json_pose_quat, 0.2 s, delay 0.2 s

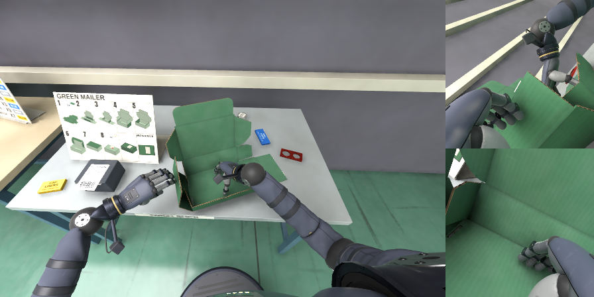R 484 -69 19, 0 27 -96, 99 16 4, 86, tips 15 -4 124, 21 97 126, 4 97 125, -13 98 122, -27 96 106. L 446 130 102, 56 -53 -64, -11 72 -69, 60, tips 15 -9 124, 21 -84 125, 4 -84 125, -12 -85 122, -28 -87 109. Base. Head -10 48. Camera 123 -13 623, 66 -12 -74, -17 -98 0
{"right": {"position": [0.484, -0.069, 0.019], "rotation": [0.086, -0.642, -0.755, -0.103], "gripper": 0.086, "thumb": [0.015, -0.004, 0.124], "index": [0.021, 0.097, 0.126], "middle": [0.004, 0.097, 0.125], "ring": [-0.013, 0.098, 0.122], "little": [-0.027, 0.096, 0.106]}, "left": {"position": [0.446, 0.130, 0.102], "rotation": [0.252, -0.156, 0.893, -0.340], "gripper": 0.060, "thumb": [0.015, -0.009, 0.124], "index": [0.021, -0.084, 0.125], "middle": [0.004, -0.084, 0.125], "ring": [-0.012, -0.085, 0.122], "little": [-0.028, -0.087, 0.109]}, "base": [0.000, 0.000, 0.000], "head": [-0.174, 0.839]}

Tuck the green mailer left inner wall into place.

{"right": {"position": [0.481, -0.069, 0.000], "rotation": [0.095, -0.642, -0.755, -0.097], "gripper": 0.072, "thumb": [0.014, 0.005, 0.126], "index": [0.021, 0.098, 0.125], "middle": [0.004, 0.095, 0.126], "ring": [-0.013, 0.097, 0.123], "little": [-0.028, 0.098, 0.106]}, "left": {"position": [0.455, 0.085, 0.100], "rotation": [0.253, -0.148, 0.907, -0.302], "gripper": 0.061, "index": [0.021, -0.085, 0.126], "middle": [0.004, -0.085, 0.125]}, "head": [-0.173, 0.838]}
